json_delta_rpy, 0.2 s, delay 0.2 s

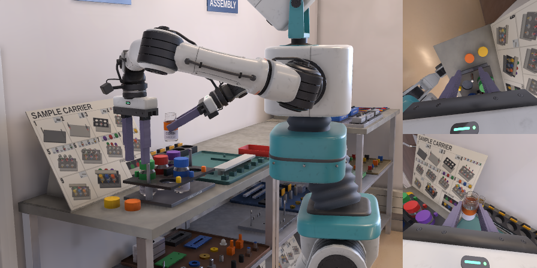R 510 -242 168, 84 21 -50, 25 -97 0, 46. L 486 119 139, -1 0 -100, 90 -44 0, 53. Base. Camera -61 1422 446, 27 -95 -17, -96 -27 -2

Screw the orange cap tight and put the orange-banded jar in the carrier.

{"right": {"position": {"x": -17.2, "y": 47.9, "z": 1.8}, "rotation": {"roll": 0.4, "pitch": 0.1, "yaw": 10.7}, "grip": 0.28}, "left": {"position": {"x": 1.9, "y": 2.3, "z": -29.1}, "rotation": {"roll": 0.0, "pitch": -0.4, "yaw": 3.7}}}
